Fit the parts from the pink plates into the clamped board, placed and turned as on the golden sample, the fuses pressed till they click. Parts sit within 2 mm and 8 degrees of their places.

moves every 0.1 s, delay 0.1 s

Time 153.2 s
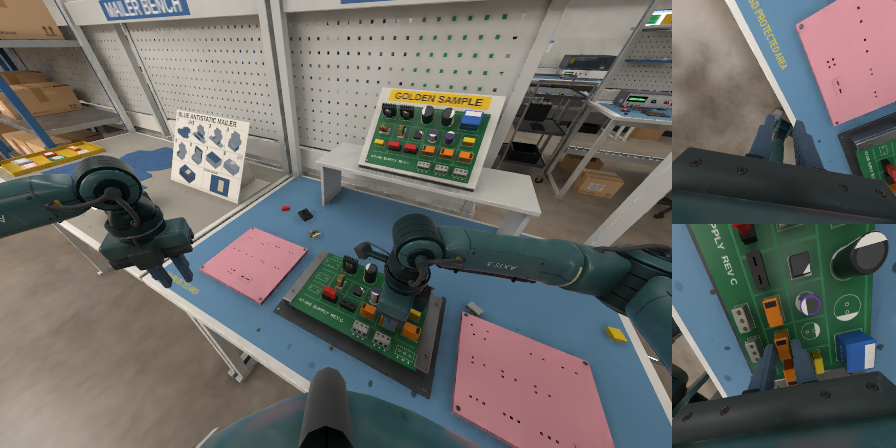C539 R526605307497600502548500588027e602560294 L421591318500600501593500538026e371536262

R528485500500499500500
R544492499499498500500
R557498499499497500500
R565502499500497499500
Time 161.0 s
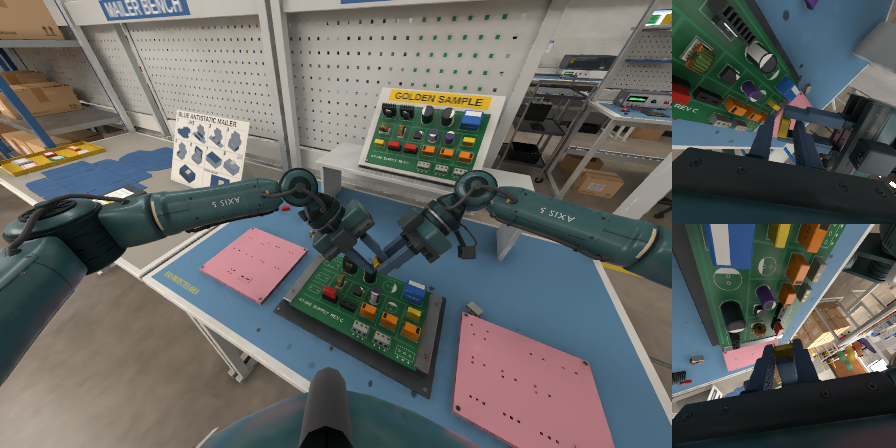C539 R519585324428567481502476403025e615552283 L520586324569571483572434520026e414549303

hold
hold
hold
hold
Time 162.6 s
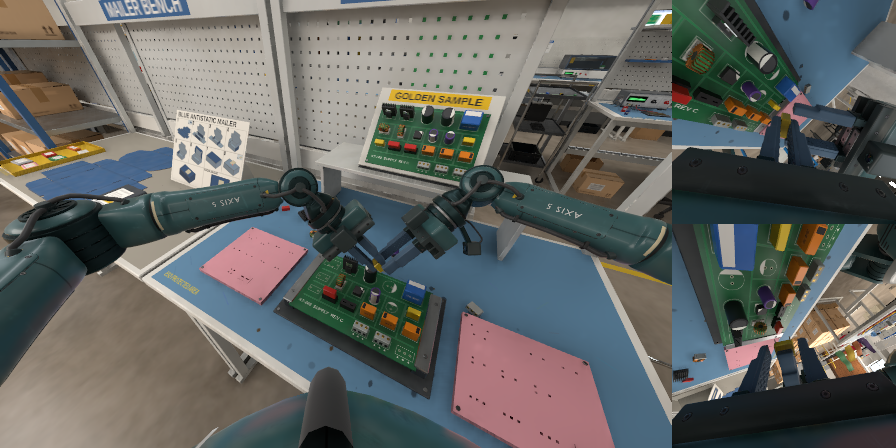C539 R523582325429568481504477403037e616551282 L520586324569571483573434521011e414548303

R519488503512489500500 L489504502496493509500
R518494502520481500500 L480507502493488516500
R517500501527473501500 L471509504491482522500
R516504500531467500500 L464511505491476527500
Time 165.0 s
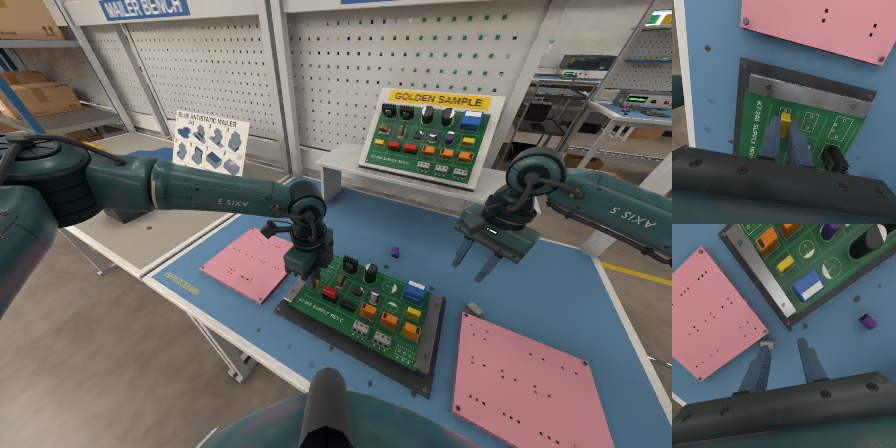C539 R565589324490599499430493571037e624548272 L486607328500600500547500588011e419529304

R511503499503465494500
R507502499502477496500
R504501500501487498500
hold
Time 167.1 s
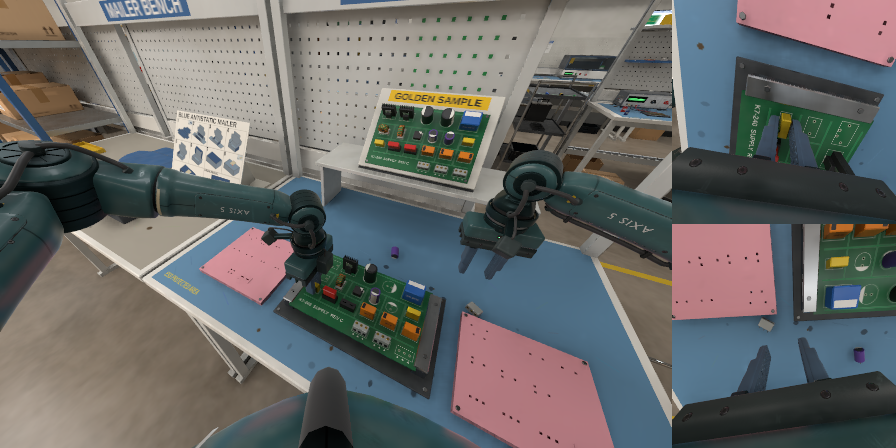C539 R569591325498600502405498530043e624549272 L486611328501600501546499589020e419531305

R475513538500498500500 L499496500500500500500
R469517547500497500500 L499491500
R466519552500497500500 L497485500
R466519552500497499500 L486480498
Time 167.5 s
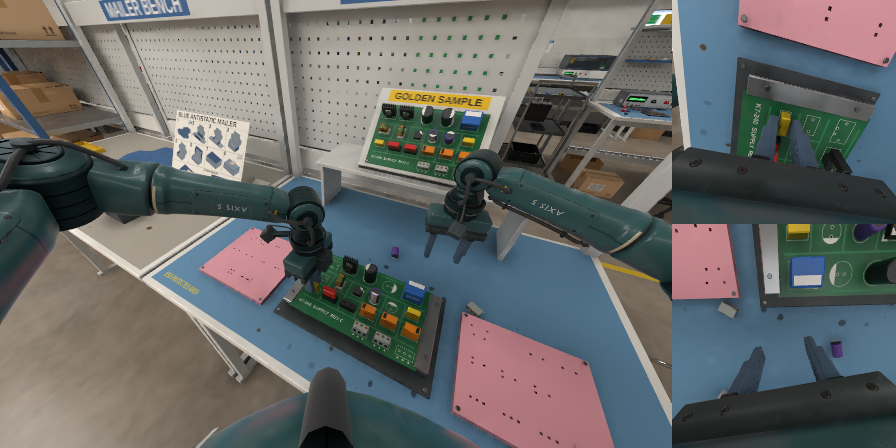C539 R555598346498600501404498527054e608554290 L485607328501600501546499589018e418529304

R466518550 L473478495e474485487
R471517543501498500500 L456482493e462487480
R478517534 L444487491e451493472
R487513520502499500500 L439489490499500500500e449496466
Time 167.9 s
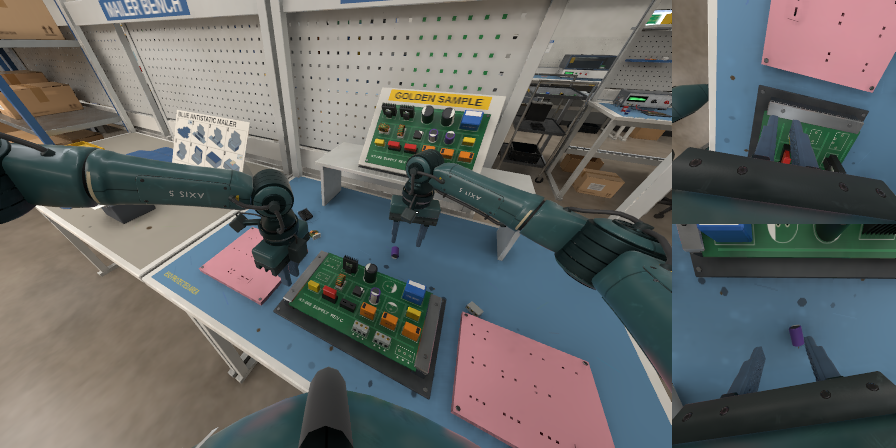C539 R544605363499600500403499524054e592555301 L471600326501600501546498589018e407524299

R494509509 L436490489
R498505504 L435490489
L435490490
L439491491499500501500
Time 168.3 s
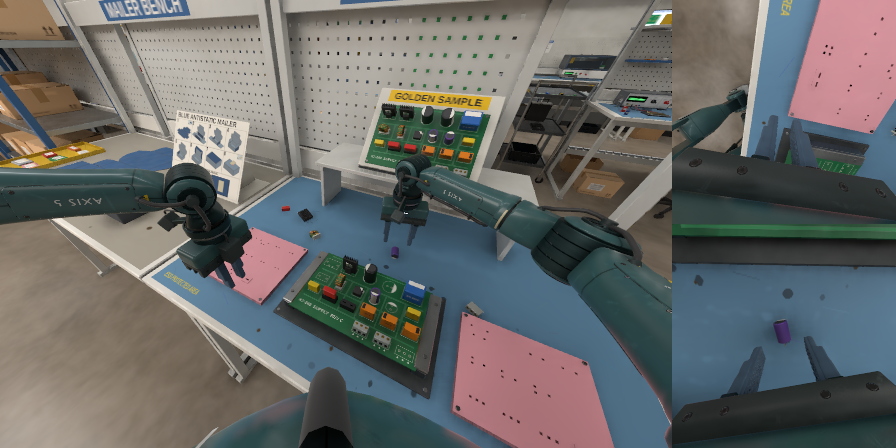C539 R541609367499600501403499524054e586556304 L443595321502600501546498589018e385524281

L446492491
R501500500 L461495493e484504471
L476497497
L489498500
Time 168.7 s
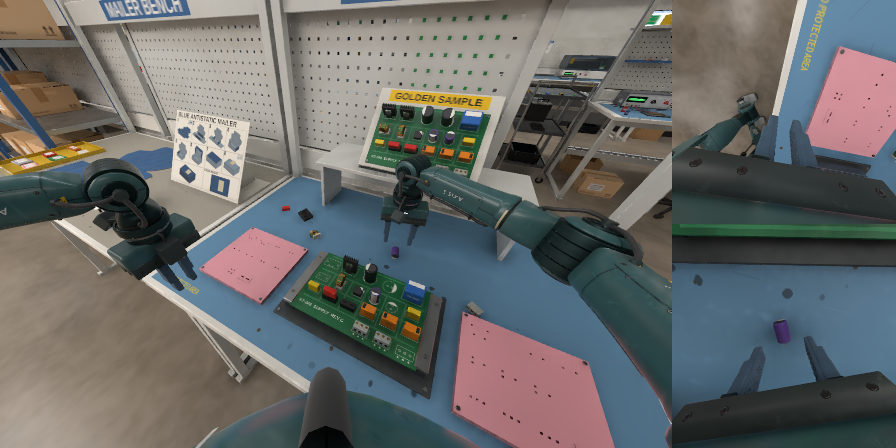C539 R541608367499600502403499524054e586556304 L423592318501600500546499589018e373528264

hold
L500500500
hold
R500501500500500500480
R500505499
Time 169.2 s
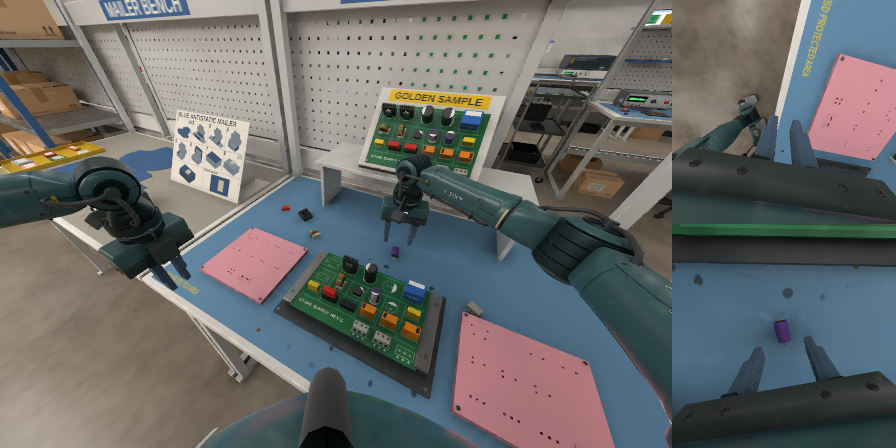C539 R541608367499600502403499524054e586556304 L421592318501600500546500589018e372528262

R500511499499499500500
R499518499
R499523500500500501500
R500519500
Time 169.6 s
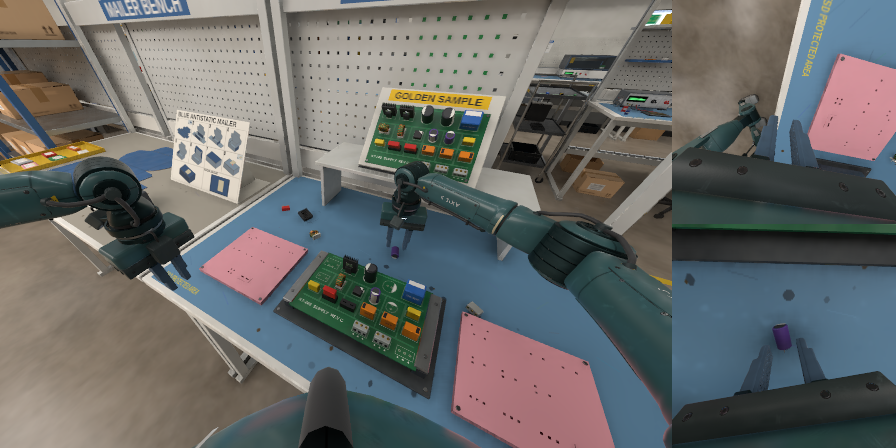C539 R541614366499600501403499523034e585558304 L421592318501600500546500589018e372528262

R500512500
R499505500
hold
hold
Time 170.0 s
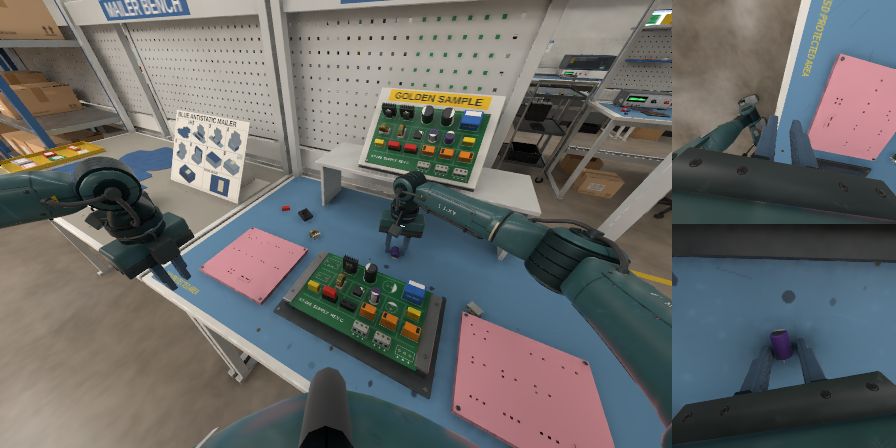C539 R541619367498600501403498523034e585561303 L421592318501600500546500589018e372528262

R500500500500500500466
hold
hold
hold
hold
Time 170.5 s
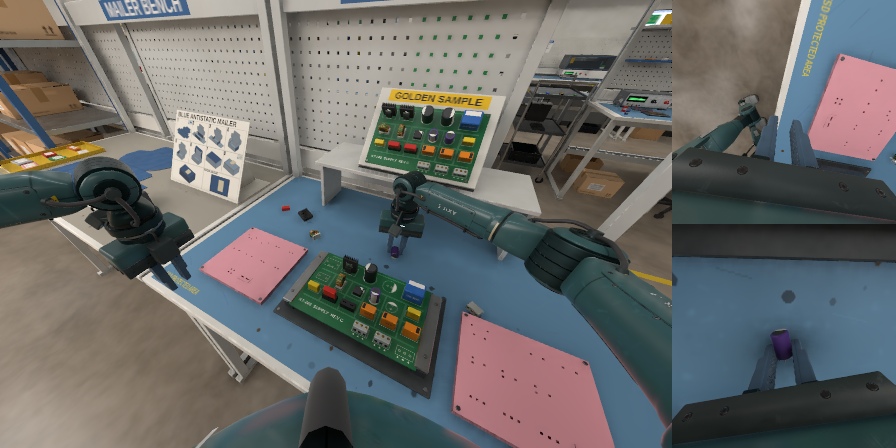C539 R541619367498600501403498523021e585561303 L421592318501600500546500589018e372528262

hold
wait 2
R500496500 L507499501499496499528
R500491499 L516497502497489497500
R500482499 L531494504493480493500
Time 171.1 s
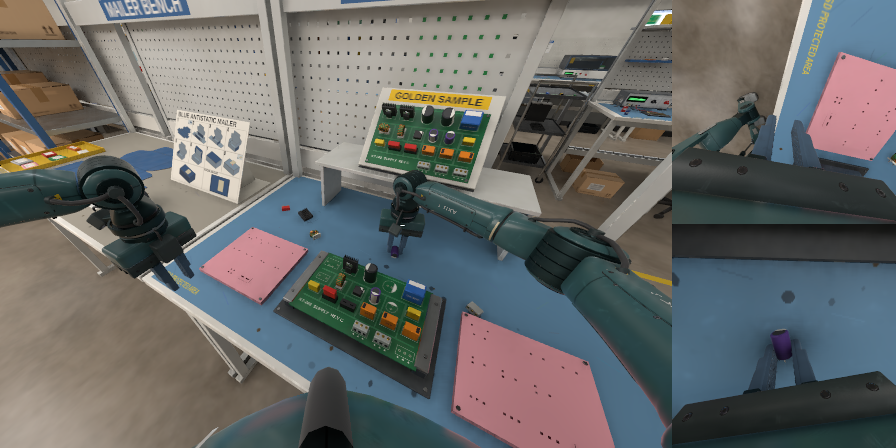C539 R541617366498600501403498523020e585560304 L425591318503600498539501592031e373527264

R499475498500502501500 L546492506490471491500
R495473493500509504500 L556490508486465490500e524488534
R490476485500518508500 L561490508483462490500
R483479476498528512500 L565488508481460492500
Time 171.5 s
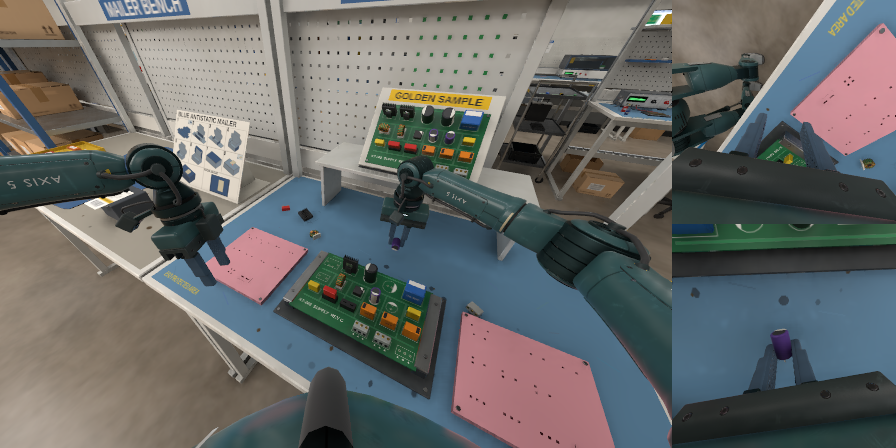C539 R538606363492600502407492536020e590557302 L448587321522596484491518598046e383523278

R477483470496535516500 L565488508478461493500
R474485466493540519500 L565487509476462494500
R474486465490541520500 L563487509474463496500e535498528
R473486464487540521500 L564487508472465497500
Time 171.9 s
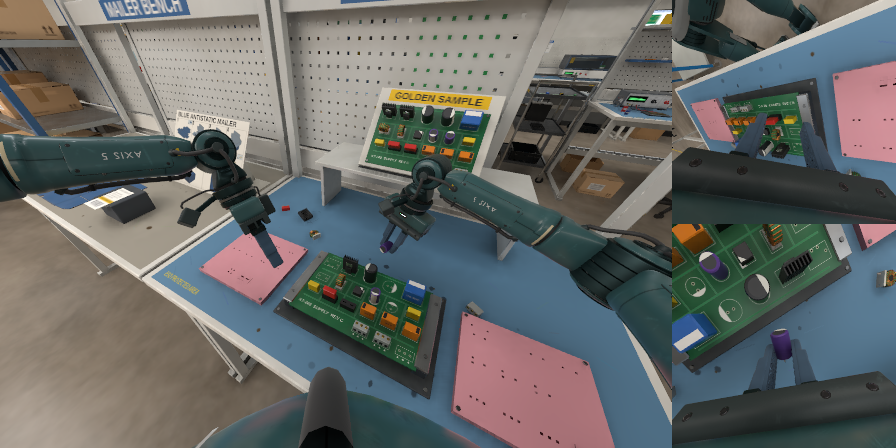C539 R529599350470595504440478577020e597560297 L473582325540587471449548572046e394523289

R473485464485539521500 L562488508471468498500
R472484464481538522500 L554491507474473500500
R473484464479536522500e518508479 L543495505479480500500
R475486467478532520500e516508480 L528498502487488500500
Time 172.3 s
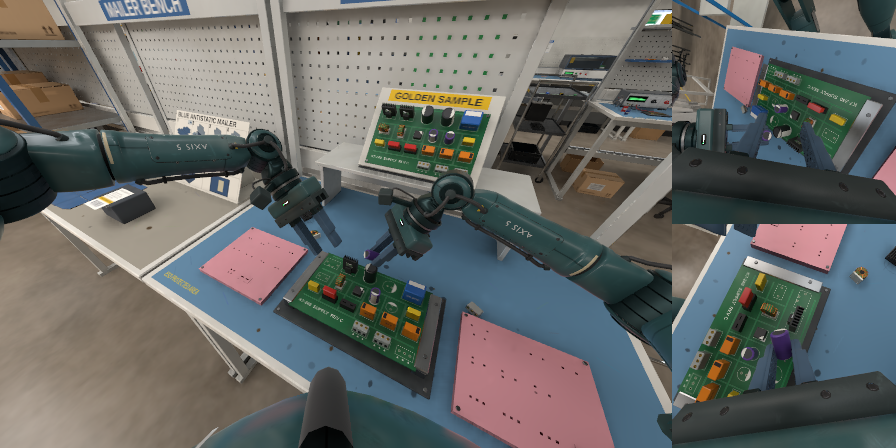C539 R518592334443582506498491600020e606566287 L498578328556572460428567520046e410524300

R479487471479527518500 L514500500494494500500
R484490479484519514500 L505501499498497500500
R490494487490511508500
R496498494495505504500
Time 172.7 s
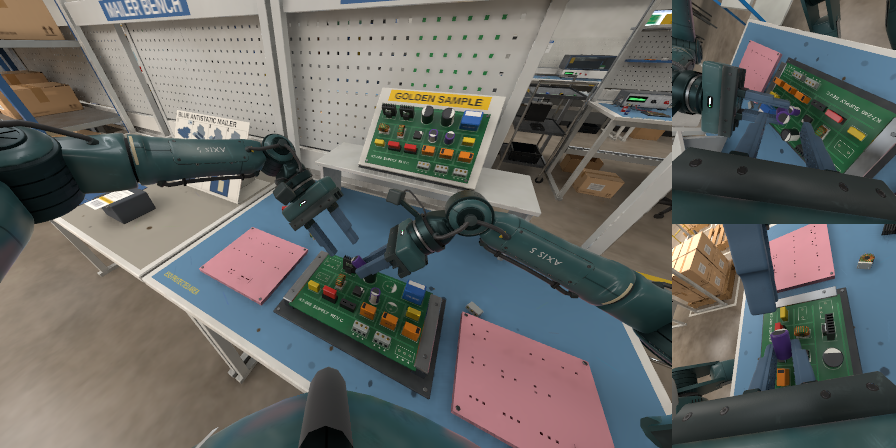C539 R510587323427568508531522593020e612569280 L504578328560568458427568507046e415526303

hold
hold
hold
L503503498500500500490
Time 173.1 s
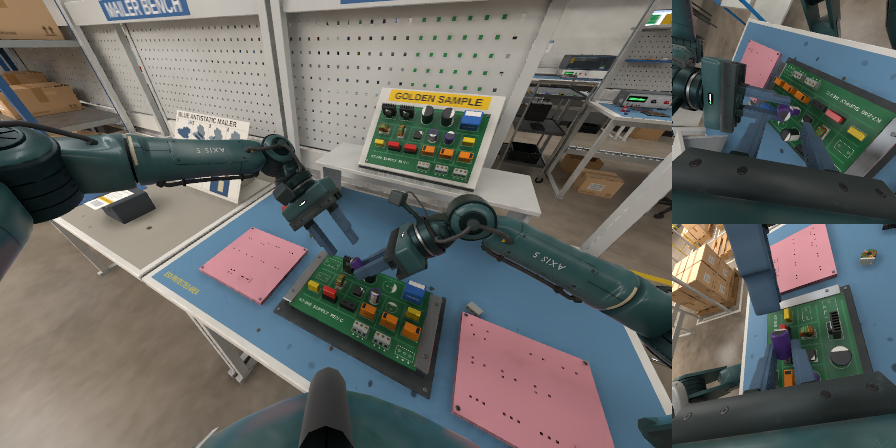C539 R509587322426566508533525591020e612570279 L503578328560568458427568507046e415526302

L507508496
L511513492
L514516490500501501500
L511513491
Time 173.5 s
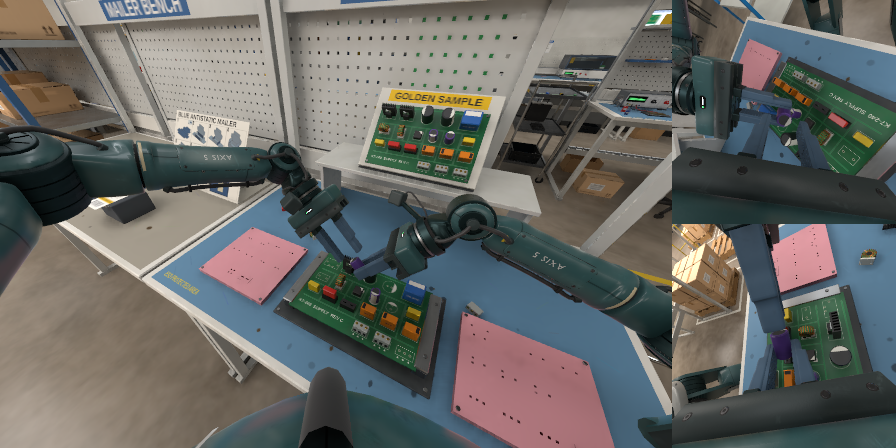C539 R509587322426566508533525591020e612570279 L507582325560568458427568507036e416527303

L507508495500500500500
L503504498
hold
hold
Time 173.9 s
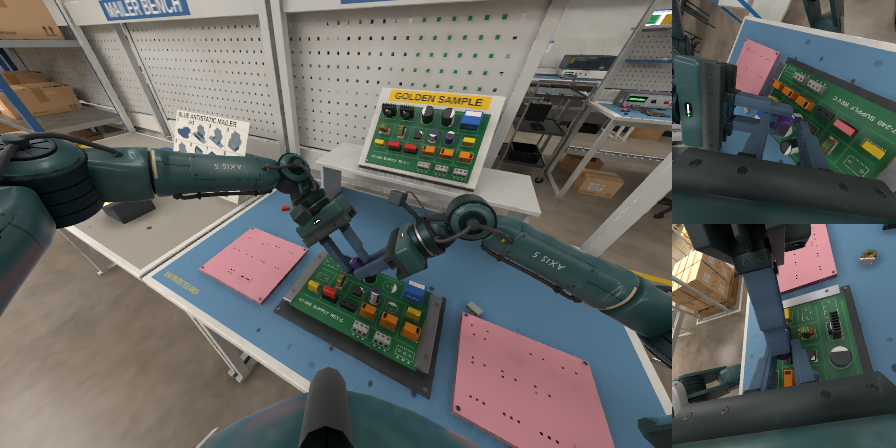C539 R509587322426566508533525591020e612570279 L510585323559568458427568507036e418529304

L500500500500500500464
hold
hold
hold
hold
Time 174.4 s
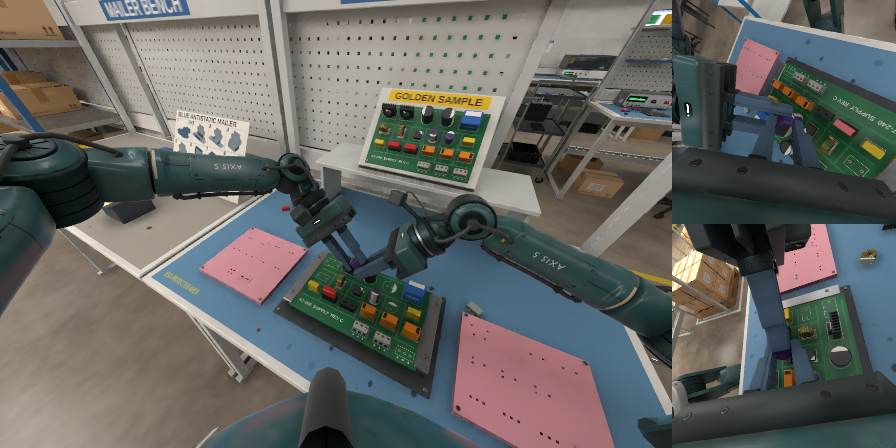C539 R509587322426567508533525591020e612570279 L510585323559568458427568507021e418529304

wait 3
R500500500499500500515
R500500500499500500512
hold
hold
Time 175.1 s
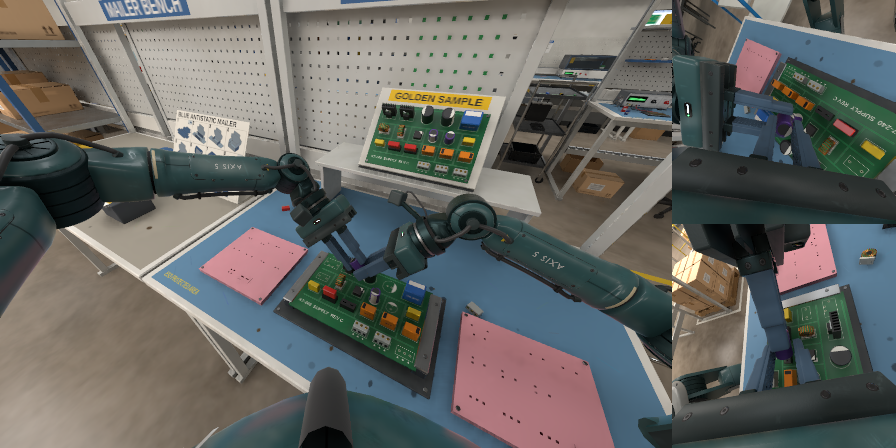C539 R509587322426567508533526591030e612570279 L510585323559568458427568507021e418529304

hold
R501499500
R504496500
R510491499
R519488498500500498500
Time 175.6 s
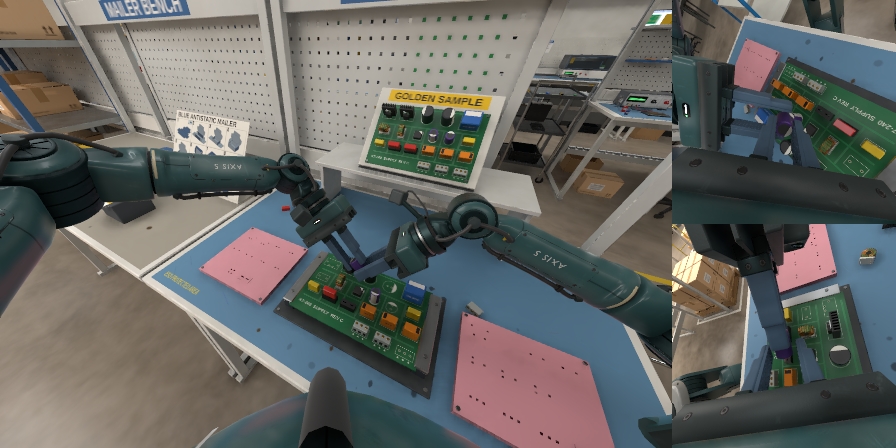C539 R510586322426567508533526591032e613570279 L510585323559568458427568507020e418529304

R529487498500500496500
R541491499498501491500
R553499501496502485500
R563506502496503480500 L501501500502502500500
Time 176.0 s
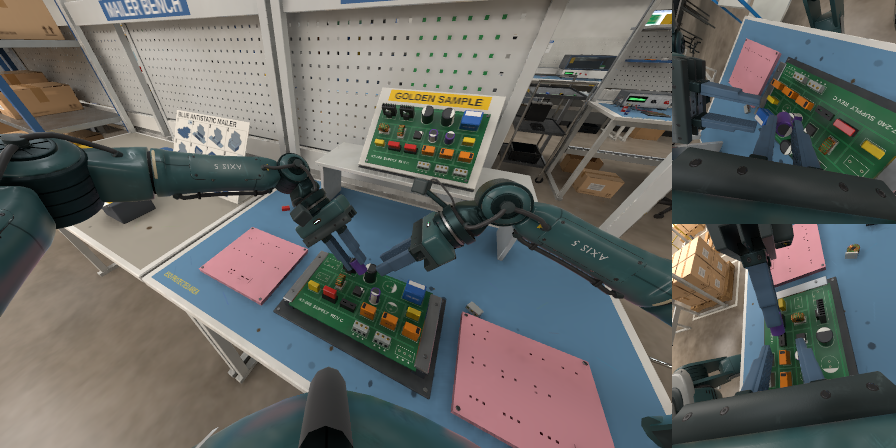C539 R523582322431572508535524590032e619563274 L510585323559568458427568507020e418529304

R570510502496503476500 L503502499506504500500
R574512502495504474500 L507503497512510500500
R574512502495504474500 L511506495520518501500e516486502
R572511501496504475500 L515509494527526502500
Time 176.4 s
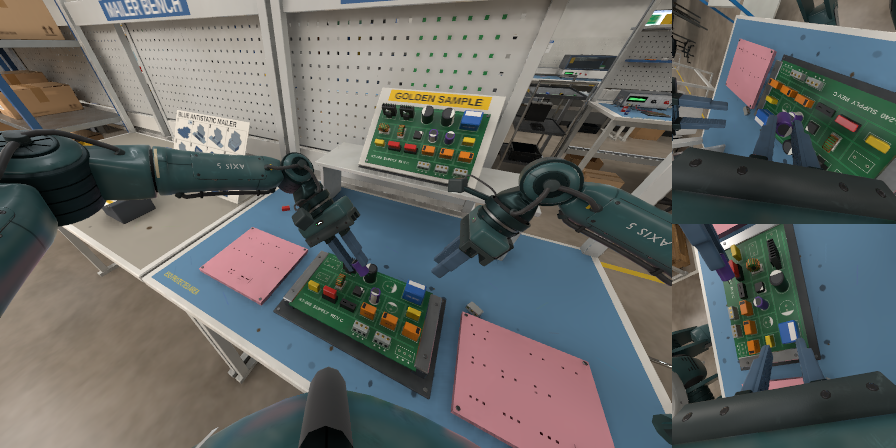C539 R556586323463593505548514586032e626553265 L512586322555574461429566525020e422526305

R568510501497504476500 L517510494530532504500
R554507501497503480500 L518510494529535505500
R536505501498502487500 L518510494527537507500
R520504501499502492500 L518510494524539509500
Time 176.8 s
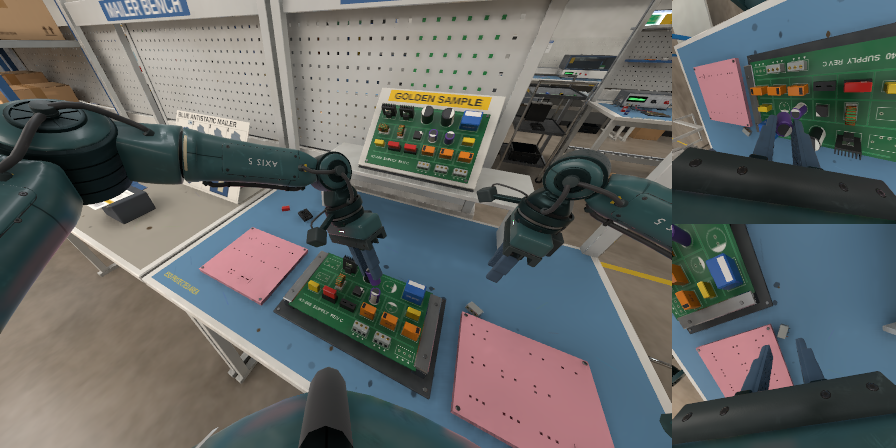C539 R580590324491600502555503583032e628551262 L518590320536589473448543573020e432521306

R509502500 L518509494522540510500
R502501500500500499500 L517508494518537511500e543491494
L515509494514532511500e541493492
L511512496510524509500
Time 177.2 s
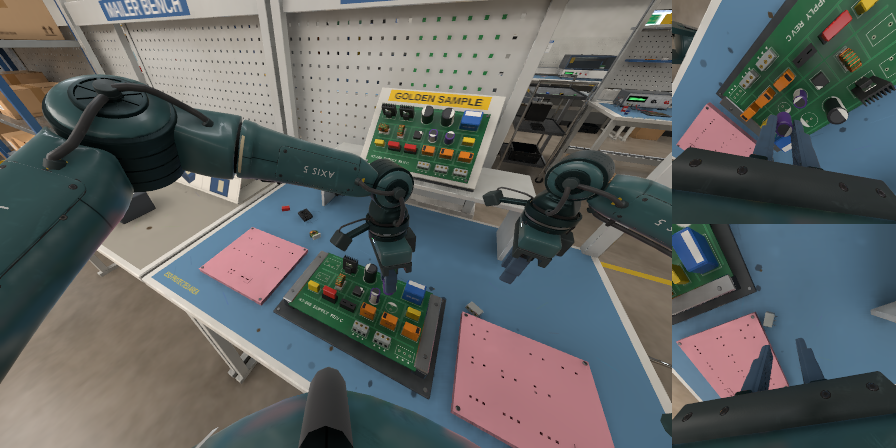C539 R585591324498600502556500583032e628550261 L526594317511599491497509600020e451516304

L506514498505514505500
L502515500502507502500
L500515500
L500512499
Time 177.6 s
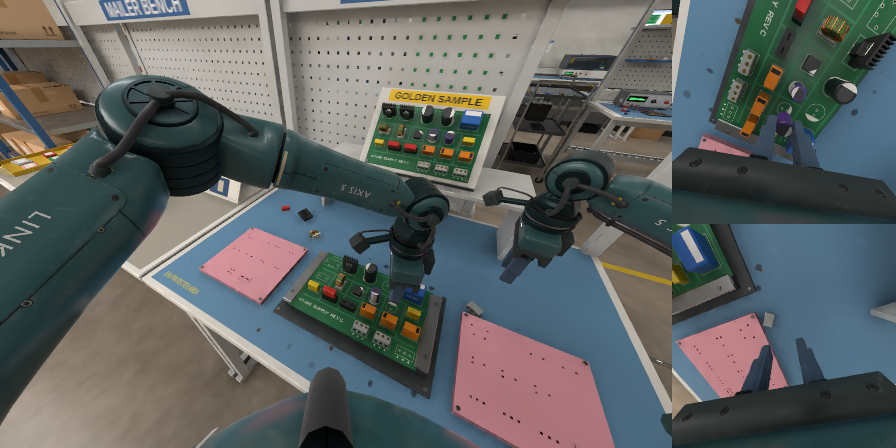C539 R585591324498600502556499583032e628550262 L530600316501600500523500597020e461517303

L500507499
L500504500
hold
hold
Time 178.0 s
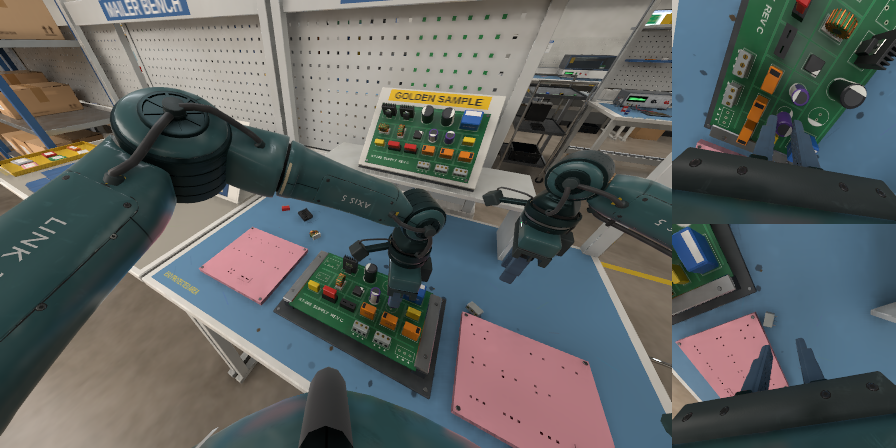C539 R585591324498600502556499583032e628550262 L530604316501600500523500597020e462519303

hold
L500501500
L500503501500499500500
L500504501
L500503501500499500500
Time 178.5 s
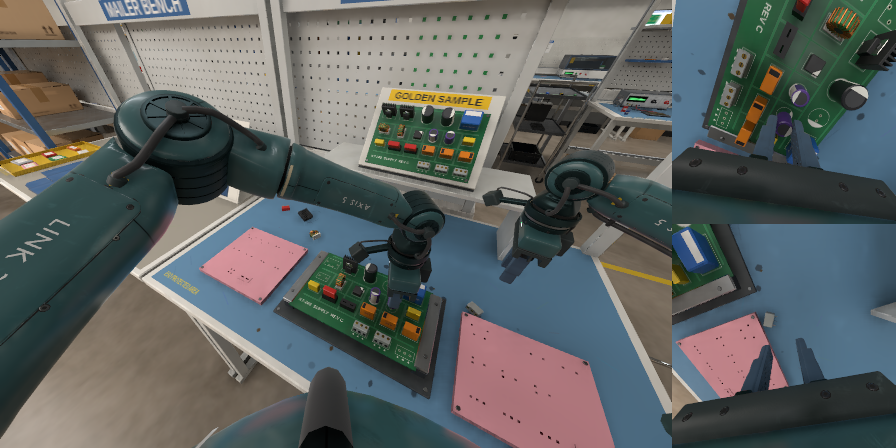C539 R585591324498600502556499583032e628550262 L530605316501600500522500598020e462520303

L500503500
L500504500
L500505500
L501506500
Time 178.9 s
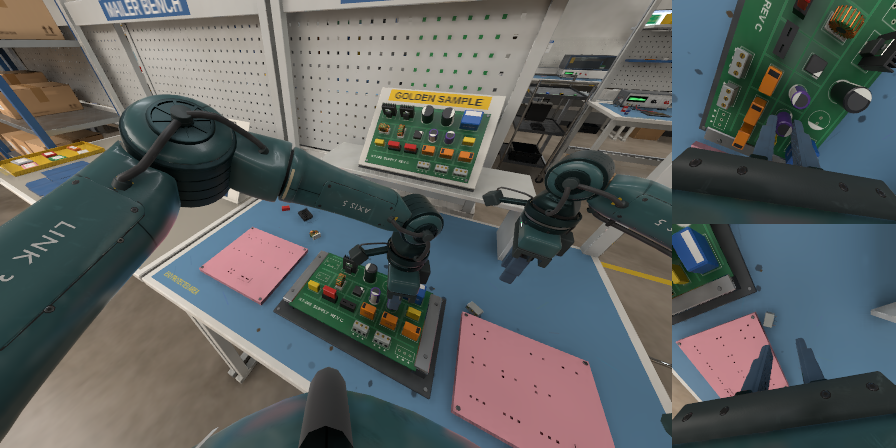C539 R585591324498600502556499583032e628550262 L530606316500600500521500598020e462521303

L500506500
L500504500
R500500500
hold
L500500500
hold
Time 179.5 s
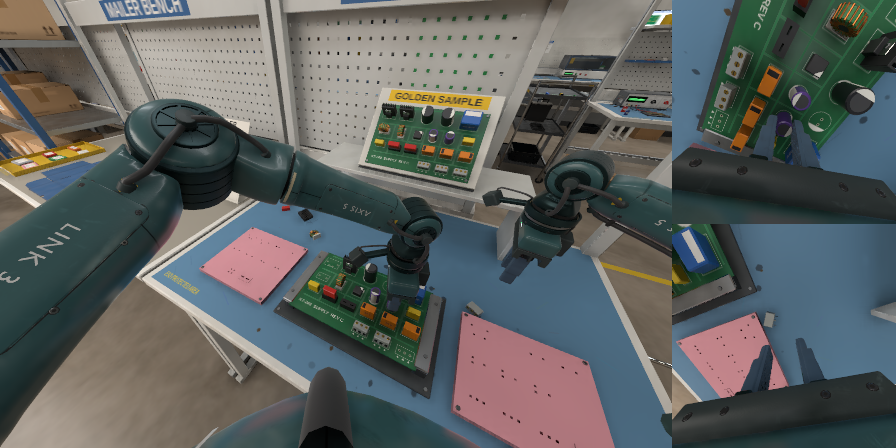C539 R585590324498600502556499583032e628550262 L530607317500600500521500598020e462522304

hold
hold
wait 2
R500503500499496502523 L500500500500500500515
R500506500498490504500 L500500500500500500507
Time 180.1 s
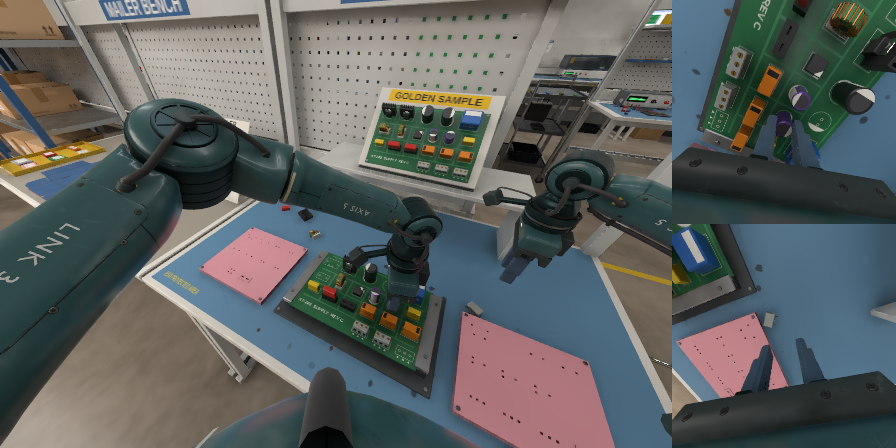C539 R585590324498600502556499583032e628550262 L530607316501600500521500598020e462522304

R500510500497481508500
R500515500497473512500 L500498500
R499518500497467515500 L500492500
R499519500498463518500 L497485500
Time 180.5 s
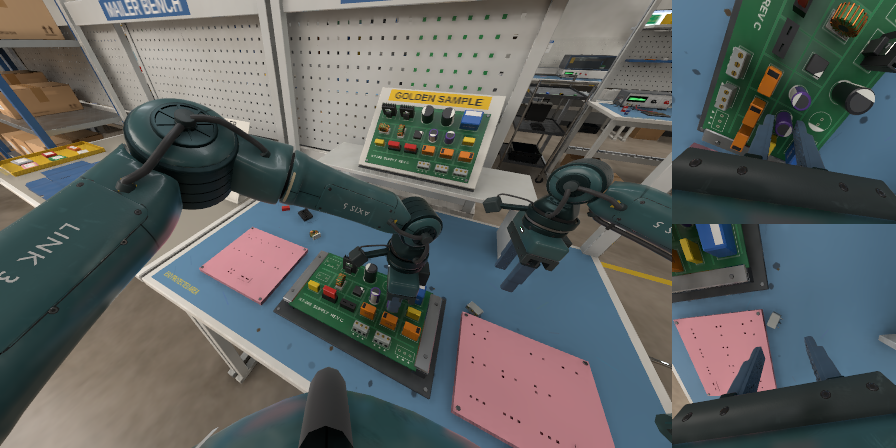C539 R585596324485599495525509596055e628552260 L530607316501600500521500598027e462521303

R499520500501462520500 L486482500
R498519499503464520500 L473481500
R497517499504471517500 L458486501
R497515499504478514500 L445491501
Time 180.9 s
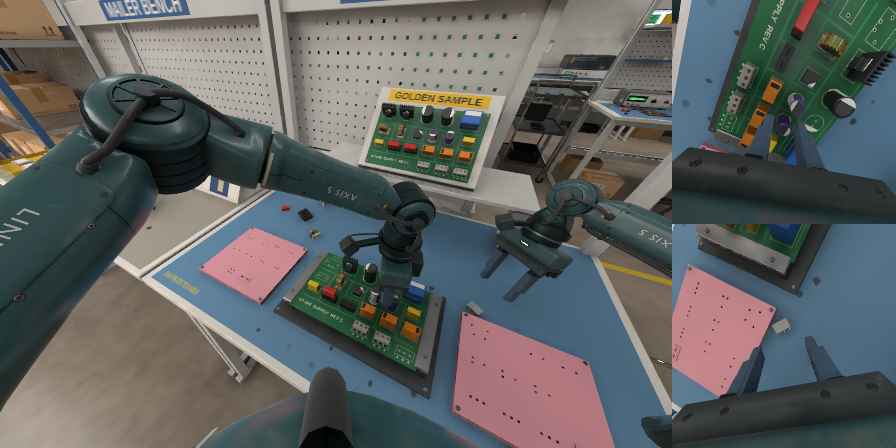C539 R584604324466593484474507596055e627555261 L523600316501600500521500598027e455516304

R497512499503487509500 L437494501
R497507499502494504500 L435496501e443488491
R498504499 L434496501500500501500e443489486
L434496501e442492481
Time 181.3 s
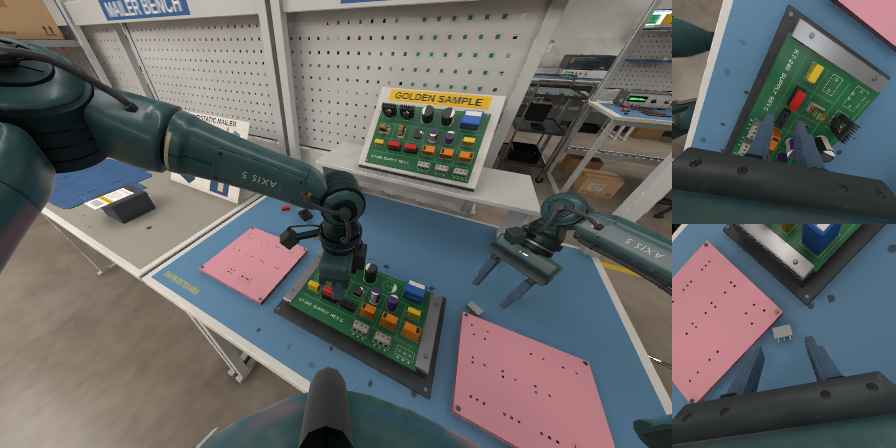C539 R583609323458588479452498588055e627558261 L494596317501600500521499598027e425509300

L433496501e442497477
L433496501e443500472
L434496501
L434496501e444516465
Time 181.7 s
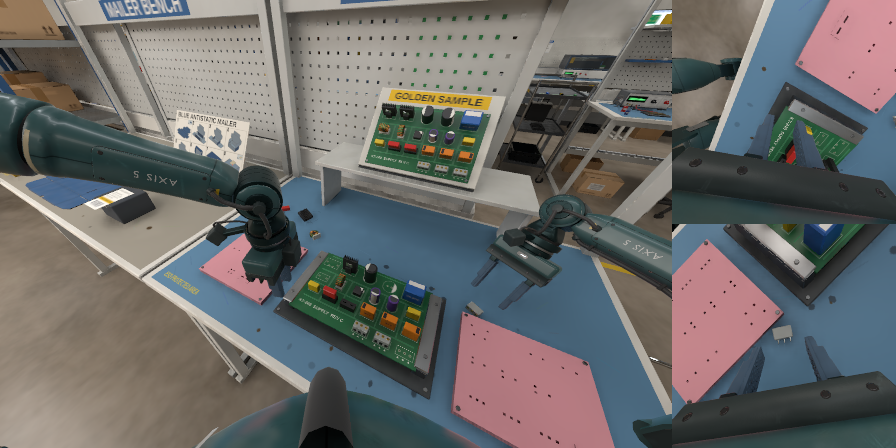C539 R583609323458588479453498588055e627558261 L469595317501600501521499598027e405508292

L434496501e445525461
L434496501e450529458
L439496501e462523460
L446497501e472520465
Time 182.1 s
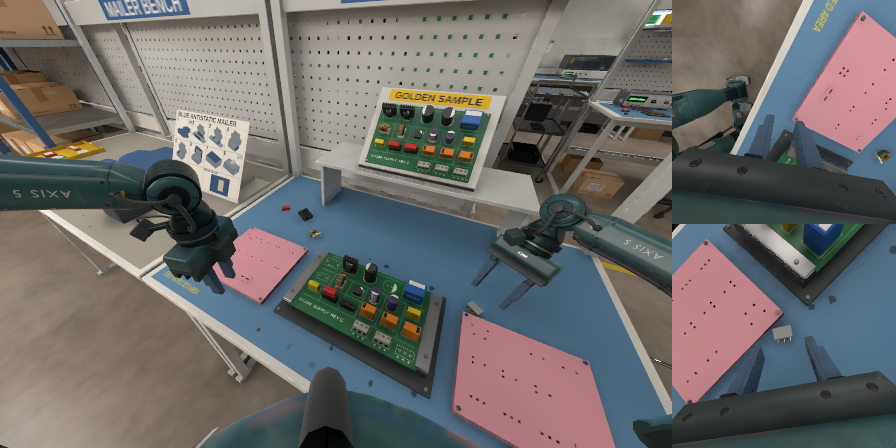C539 R583609323458588480453498588055e627558261 L437592317501600501521499598027e378520270

L460498501e482517475
L475499501
L488500501
hold
